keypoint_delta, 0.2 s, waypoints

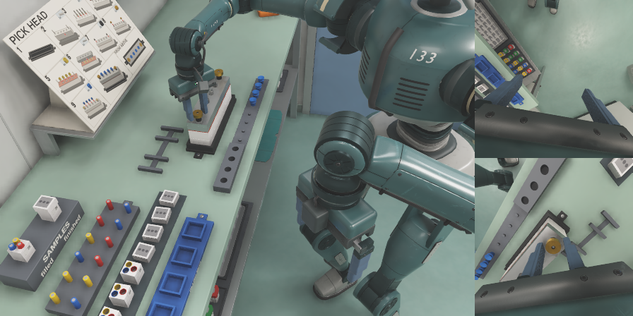R -146 705 888, 0 100 0, -78 0 -62, 35. L 107 557 368, 0 100 0, 51 0 -86, 110. Base. Camera 822, -4 70 71, 100 6 0

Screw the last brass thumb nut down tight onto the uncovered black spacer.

R500500501457500524545500474 L500500500 B500500500
